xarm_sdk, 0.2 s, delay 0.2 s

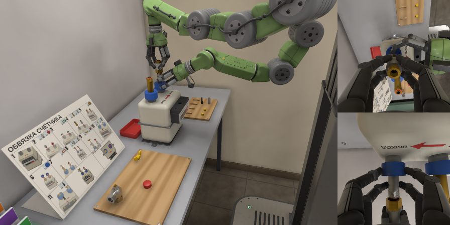R 602 -123 959, 88 1 -48, 0 100 1, 43, tips 19 -30 145, 18 29 145, -18 17 145, -18 -18 144. L 613 -126 1039, 0 0 -100, -99 15 0, 6, tips 19 11 146, 18 -11 146, -18 -13 146, -18 15 146. Base. Camera 147 891 1370, 35 -81 -46, -93 -36 -7
right.set_servo_cartesian([602.2, -123.1, 959.1, 179.3, 61.6, 179.6])
right.set_gripper_position(290)
right.move_thumb(18.8, -29.7, 145.5)
right.move_index(18.4, 29.3, 145.3)
right.move_middle(-18.4, 16.7, 145.3)
right.move_ring(-18.4, -17.9, 144.2)
left.set_servo_cartesian([613.3, -125.5, 1038.7, 179.8, 0.1, -98.9])
left.set_gripper_position(43)
left.move_thumb(19.0, 11.4, 145.6)
left.move_index(18.4, -11.0, 145.9)
left.move_middle(-18.4, -13.4, 146.1)
left.move_ring(-18.4, 14.9, 146.1)
base.move(0.0, 0.0, 0.0)

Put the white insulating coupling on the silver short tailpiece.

right.set_servo_cartesian([603.9, -123.8, 958.5, 179.7, 62.0, 179.9])
right.set_gripper_position(190)
right.move_thumb(18.4, 2.3, 131.6)
right.move_index(18.4, -16.7, 122.3)
right.move_middle(-18.4, -22.9, 119.7)
right.move_ring(-18.4, 17.7, 122.6)
left.set_servo_cartesian([612.9, -123.7, 1038.8, 179.7, 0.1, -98.9])
left.set_gripper_position(0)
left.move_thumb(18.8, 0.1, 140.8)
left.move_index(19.4, 8.0, 136.9)
left.move_middle(-17.4, 6.6, 137.1)
left.move_ring(-17.4, -7.0, 136.1)
base.move(-0.1, -0.1, 0.0)
